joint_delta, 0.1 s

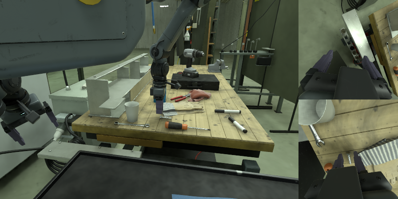R joints 8 99 -59 103 -39 -1 66, 230 -592 50, 0 0 -100, 51 -86 0, 34. L joints -4 6 -50 122 1 -90 42, 311 -73 124, 28 -32 -91, -17 -94 28, 94. Torso joints 606. Base. Camera -295 71 412, 63 -70 -34, -75 -67 -1

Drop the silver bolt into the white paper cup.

R493462500469502487486500 B500500500
